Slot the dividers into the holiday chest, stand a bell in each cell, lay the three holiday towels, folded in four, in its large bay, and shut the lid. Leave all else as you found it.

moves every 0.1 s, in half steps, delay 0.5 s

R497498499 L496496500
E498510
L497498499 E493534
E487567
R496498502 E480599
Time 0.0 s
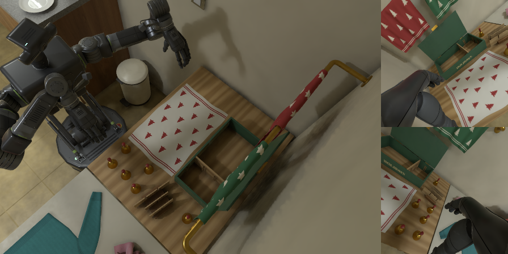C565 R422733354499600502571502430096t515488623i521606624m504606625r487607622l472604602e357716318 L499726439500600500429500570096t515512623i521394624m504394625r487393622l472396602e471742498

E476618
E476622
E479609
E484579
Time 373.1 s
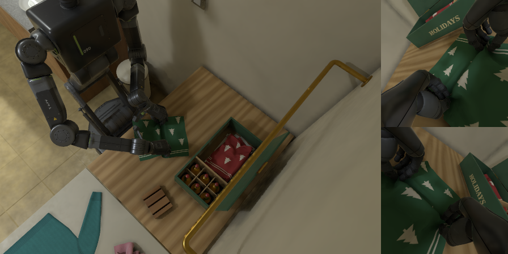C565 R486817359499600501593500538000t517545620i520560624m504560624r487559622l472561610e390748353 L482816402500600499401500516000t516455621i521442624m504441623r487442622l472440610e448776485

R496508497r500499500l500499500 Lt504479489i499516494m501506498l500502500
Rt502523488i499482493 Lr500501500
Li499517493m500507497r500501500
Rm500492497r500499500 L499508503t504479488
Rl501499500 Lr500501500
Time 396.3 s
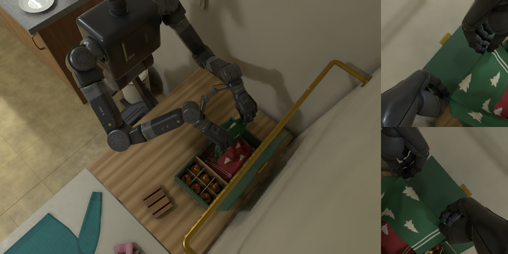C565 R553754347521596481589473463000t518547621i524560625m504558625r487554622l473556610e450741348 L582753378522596481450528582000t513452620i520442624m504442624r487445622l472443609e536756469

R483530514499500498500 L483532514
R476526520 L477528517
R473524521 L473526521500502500500
R475524521 L475524521
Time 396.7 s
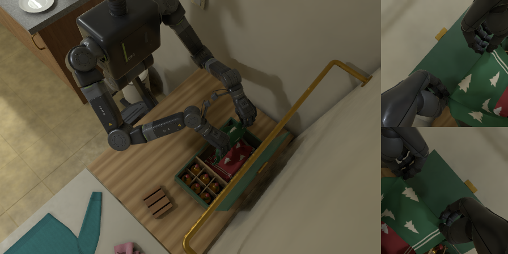C565 R554762347521596482589474462000t518547621i524560625m504558625r487554622l473556610e448744350 L582760377522596481450528582000t513452620i520442624m504442624r487445622l472443609e533759471

R479524516 L478526519
R485524510e487508500 L485524515
R491524505 L490524510
R496520502 L496518502
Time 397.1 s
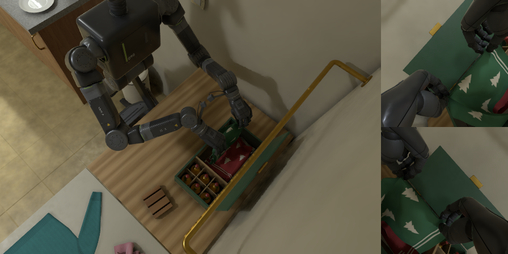C565 R549768350521596481589473462000t518547621i524560625m504558625r487554622l473556610e444749351 L578767381522596481450528582000t513452620i520442624m504442624r487445622l472443609e529763476

R498514501 L499514498
R501506502 L501506497
hold
hold
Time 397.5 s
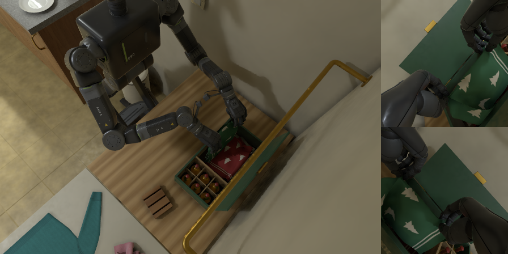C565 R547774353521596481589473462000t518547621i524560625m504558625r487554622l473556610e441751352 L575773384522596481451528582000t513452620i520442624m504442624r487445622l472443609e526765481

hold
hold
hold
hold
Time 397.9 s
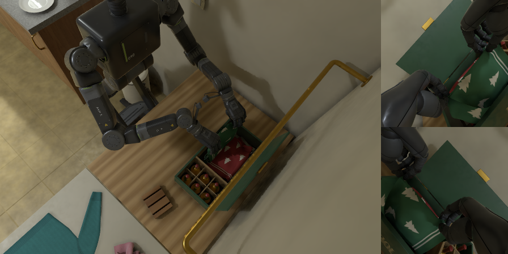C565 R547776353521596481589473462000t518547621i524560625m504558625r487554622l473556610e440752353 L575775383522596481451528582000t513452620i520442624m504442624r487445622l472443609e525766481

hold
L499496503
hold
R499500498 L502498499
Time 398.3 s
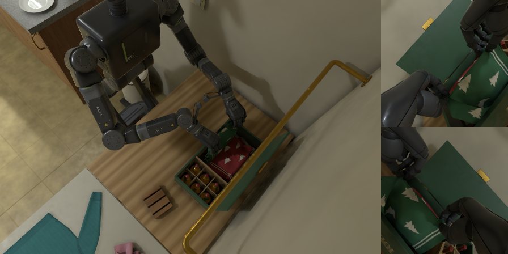C565 R547776353521596481589473462000t518547621i524560625m504558625r487554622l473556610e440752353 L575775383522596481451528582000t513452620i520442624m504442624r487445622l472443609e525766481

R501502497 L504500495
R504504495 L505502493
R506504494 L506502494
R506504494 L506504494
R506504494 L506504494
R506504494 L503504494
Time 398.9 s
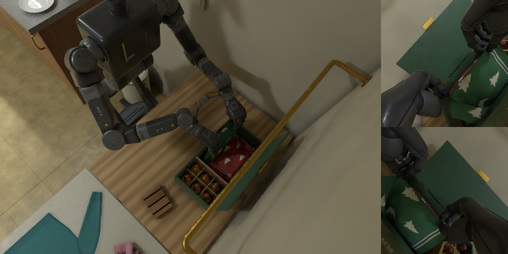C565 R547776352521596481589473462000t518547621i524560625m504558625r487554622l473556610e440752353 L576775383522596481451528582000t513452620i520442624m504442624r487445622l472443609e526765481

R506504494 L506502494
R506504494 L506502494
R504504495 L506502494498498501500
R504504495 L505504493
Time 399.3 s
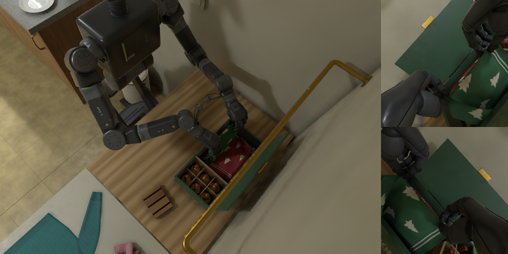C565 R549778351521596481589473462000t518547621i524560625m504558625r487554622l473556610e441751353 L578776382522596481451528582000t513452620i520442624m504442624r487445622l472443609e526765479

R504504495 L506504494
R506504494 L506504494
R506504494 L506506494
R506502494 L506504494
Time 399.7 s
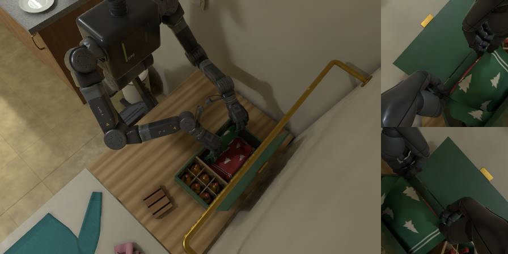C565 R550779350521596481589473462000t518547621i524560625m504558625r487554622l473556610e442751353 L579777380522596481451528582000t513452620i520442624m504442624r487445622l472443609e527765478

R504504495 L506502494
R504504495 L506504494
R506504494 L506504494
R506504494 L506504494
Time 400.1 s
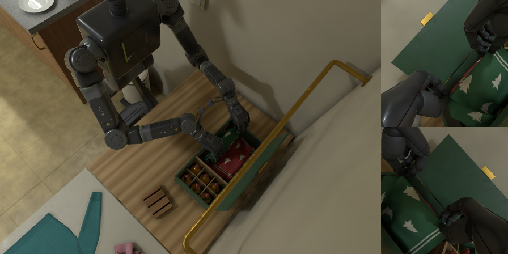C565 R552781348521596481589473462000t518547621i524560625m504558625r487554622l473556610e443751354 L581779379522596480450528582000t513452620i520442624m504442624r487445622l472443609e527764477

R506504494 L506502494
R504504495 L506504494
R504504495 L506504494499500498500
R506504494 L504504495
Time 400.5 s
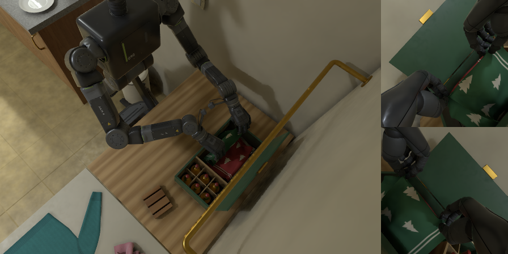C565 R553782347521596481589473462000t518547621i524560625m504558625r487554622l473556610e444751354 L582780377522596480450528582000t513452620i520442624m504442624r487445622l472443609e528764475

R506504494 L504504495
R506504494 L506504494
R505504497 L506504494
R506504494 L505504493
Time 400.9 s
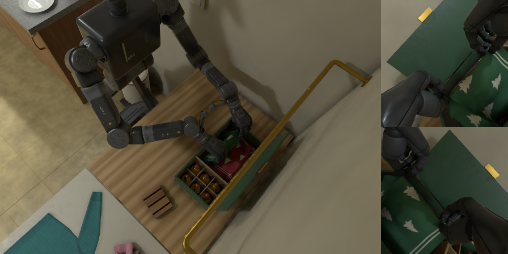C565 R555783346521596481589473462000t518547621i524560625m504558625r487554622l473556610e445751355 L584781376522596480450528582000t513452620i520442624m504442624r487445622l472443609e528763474

R506504494499500498500 L505504493
R506502494 L506502494
R506504494 L506504494
R506502494 L506504494499500498500
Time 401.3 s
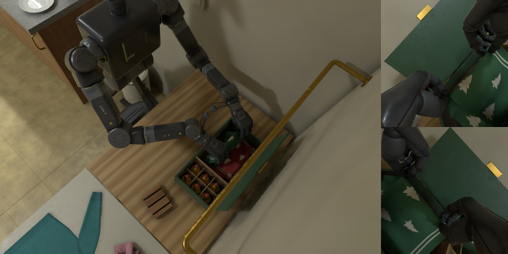C565 R556785345521596481589473462000t518547621i524560625m504558625r487554622l473556610e447750355 L586783375522595480450529582000t513452620i520442624m504442624r487445622l472443609e529763473

R505504493 L506504494
R506502494 L506502494
R506504494 L505502493e510492497
R506504494499500498500 L506502494e513490500
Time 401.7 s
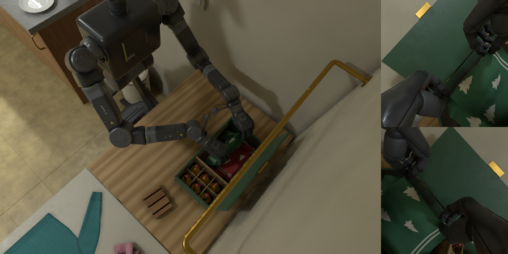C565 R558786343522596481588472462000t518547621i524560625m504558625r487554622l473556610e448750356 L587784373522595480450529582000t513452620i520442624m504442624r487445622l472443609e529762472

R506504494 L506502494e514490501
R506502494 L506502494e512492498
R506502494 L504502495499500498500e510492497
R506502494 L504502495e504494495
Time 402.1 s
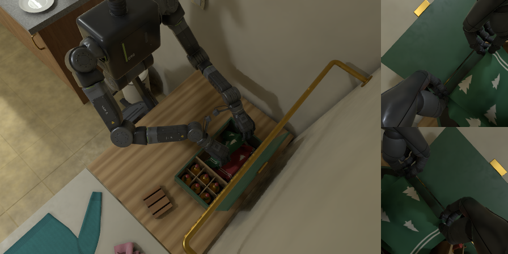C565 R560787342522596481588472462000t518547621i524560625m504558625r487554622l473556610e449749356 L589785372523595480450529582000t513452620i520442624m504442624r487445622l472443609e530761470

R506502494 L506502494
R504504495499500498500 L505504493
R505504493 L505502493
R505502493 L505504493
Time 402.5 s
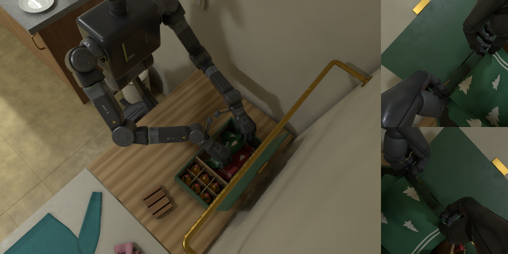C565 R561788340522596481588472463000t518547621i524560625m504558625r487554622l473556610e451749357 L590786370523595480450529582000t513452620i520442624m504442624r487445622l472443609e533759470

R505502493 L506504494
R504504495 L504504495499500498500
R504504495 L504504495
R506504494499500498500 L504504495
